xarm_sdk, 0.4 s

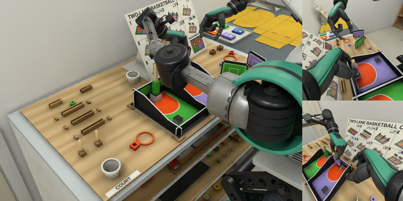R 502 -214 196, -22 60 -77, 94 34 0, 28, tips 15 17 124, 15 76 125, 6 44 74, -10 40 66, -22 40 59. L 517 -79 139, -45 -1 -89, 1 100 -1, 7, tips 16 -31 125, 16 -61 126, 7 -45 63, -10 -43 56, -22 -42 51. Base. Camera -109 700 707, 57 -54 -62, -69 -72 0
right.set_servo_cartesian([501.8, -213.9, 196.2, 179.8, -39.8, 110.3])
right.set_gripper_position(246)
right.move_thumb(15.5, 17.1, 124.3)
right.move_index(15.2, 76.3, 125.2)
right.move_middle(6.5, 43.5, 74.4)
right.move_ring(-10.2, 40.5, 65.7)
right.move_little(-21.7, 39.6, 59.2)
left.set_servo_cartesian([516.8, -79.3, 139.4, -179.1, -26.7, 179.3])
left.set_gripper_position(58)
left.move_thumb(15.7, -31.5, 124.7)
left.move_index(15.7, -61.5, 125.5)
left.move_middle(6.8, -44.6, 63.2)
left.move_ring(-10.5, -42.6, 55.9)
left.move_little(-22.0, -42.1, 50.6)
base.move(0.0, 0.0, 0.0)

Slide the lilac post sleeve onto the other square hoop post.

right.set_servo_cartesian([501.6, -213.8, 196.3, 179.8, -39.8, 110.3])
right.move_middle(5.7, 43.5, 74.5)
right.move_ring(-10.3, 40.9, 65.4)
right.move_little(-21.3, 39.5, 58.6)
left.set_servo_cartesian([516.3, -78.9, 115.4, -179.1, -26.6, 179.3])
left.set_gripper_position(0)
left.move_thumb(16.2, -41.4, 121.9)
left.move_index(17.1, -51.5, 122.6)
left.move_middle(6.8, -44.6, 63.1)
left.move_ring(-10.7, -42.8, 55.8)
left.move_little(-21.5, -42.1, 50.5)
base.move(0.1, -0.2, 0.0)
